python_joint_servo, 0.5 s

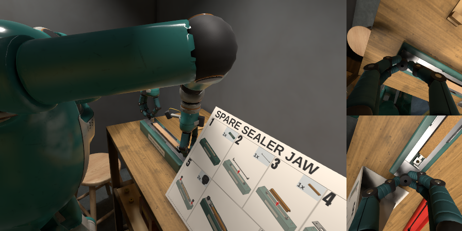R joints 104 41 -102 99 100 -64 24, 435 -66 84, 0 0 -100, 65 76 0, 13, tips 0 -15 144, 12 16 147, -12 15 146. L joints 59 68 -54 119 -99 91 8, 383 244 86, 0 0 -100, 59 -81 0, 12, tips 0 14 144, 12 -14 146, -12 -17 147. Torso joints 487. Base. Camera 182 -606 486, 31 85 -42, 94 -32 5
right.servo_j([1.811, 0.722, -1.773, 1.721, 1.745, -1.120, 0.425])
right.gripper.move(0.013)
right.move_thumb(0.000, -0.015, 0.144)
right.move_index(0.012, 0.016, 0.147)
right.move_middle(-0.012, 0.015, 0.146)
left.servo_j([1.038, 1.184, -0.938, 2.075, -1.728, 1.581, 0.137])
left.gripper.move(0.012)
left.move_thumb(0.000, 0.014, 0.144)
left.move_index(0.012, -0.014, 0.146)
left.move_middle(-0.012, -0.017, 0.147)
torso.move(0.487)
base.move(0.000, 0.000, 0.000)

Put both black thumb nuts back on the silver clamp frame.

right.servo_j([1.837, 0.709, -1.822, 1.717, 1.767, -1.080, 0.946])
right.gripper.move(0.000)
right.move_thumb(0.000, 0.016, 0.126)
right.move_index(0.012, -0.012, 0.133)
right.move_middle(-0.012, -0.010, 0.134)
left.servo_j([1.051, 1.190, -0.972, 2.085, -1.734, 1.556, -0.393])
left.gripper.move(0.000)
left.move_thumb(0.000, -0.016, 0.127)
left.move_index(0.012, 0.011, 0.133)
left.move_middle(-0.012, 0.015, 0.130)
